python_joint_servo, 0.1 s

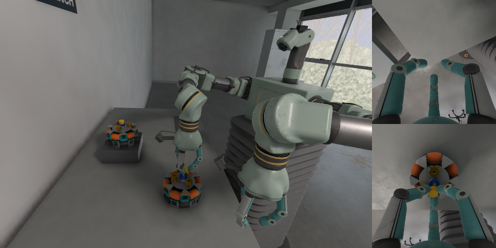R joints 102 -2 -100 69 -107 102 -6, 530 74 125, 1 0 -100, -73 -68 0, 16, tips 0 -17 146, 13 7 146, -14 8 146. L joints 115 55 -109 101 -111 109 -97, 483 333 170, 0 0 -100, -26 -96 0, 34, tips 0 25 146, 21 -12 146, -22 -13 146. Torso joints 339. Base. Camera 756 522 513, -40 -82 -41, -91 41 7
right.servo_j([1.778, -0.028, -1.746, 1.209, -1.876, 1.781, -0.100])
right.gripper.move(0.016)
right.move_thumb(0.000, -0.017, 0.146)
right.move_index(0.013, 0.007, 0.146)
right.move_middle(-0.014, 0.008, 0.146)
left.servo_j([2.009, 0.963, -1.894, 1.756, -1.934, 1.900, -1.697])
left.gripper.move(0.034)
left.move_thumb(0.000, 0.025, 0.146)
left.move_index(0.021, -0.012, 0.146)
left.move_middle(-0.022, -0.013, 0.146)
torso.move(0.339)
base.move(0.000, 0.000, 0.000)

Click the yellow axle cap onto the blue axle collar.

right.servo_j([1.775, -0.025, -1.748, 1.207, -1.877, 1.778, -0.104])
right.gripper.move(0.002)
right.move_thumb(0.000, -0.005, 0.140)
right.move_index(-0.001, -0.001, 0.138)
right.move_middle(0.000, -0.001, 0.137)
